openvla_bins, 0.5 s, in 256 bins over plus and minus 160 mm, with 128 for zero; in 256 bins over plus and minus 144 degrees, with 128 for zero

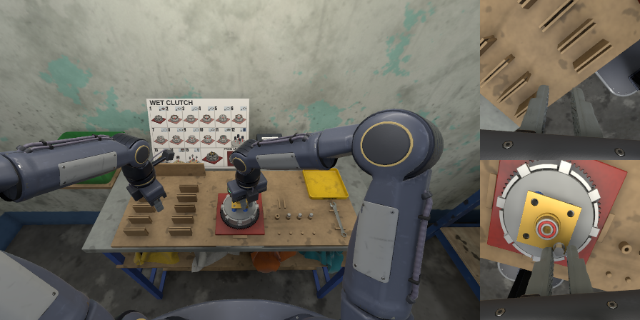R 22 145 707, 0 69 72, 92 -29 27, 14. L -252 133 648, 0 70 72, 71 51 -49, 24. Base. Camera 722, 0 -70 -72

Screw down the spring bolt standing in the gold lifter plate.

131 124 131 128 90 89 33 128 128 128 128 128 128 55 128 128 128
